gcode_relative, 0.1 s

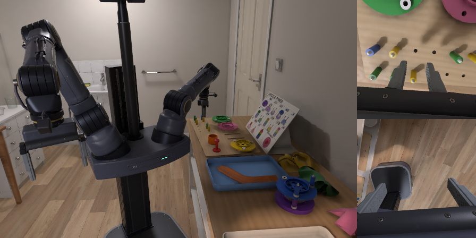R 409 -344 1099, 0 0 -100, 0 -100 0, 110. L -321 634 848, 0 0 -100, 91 -40 0, 34. Base. Camera 1014 -330 1410, -82 46 -34, 50 87 -3

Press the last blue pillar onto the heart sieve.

T1 G91 G1 X0.9 Y-0.9 Z-0.6 A0.1 B0.1 C0.0 S110.0
T2 G91 G1 X0.7 Y-0.8 Z0.8 A0.1 B0.2 C0.0 S34.2
M100 (base) -10.2 6.0 0.0
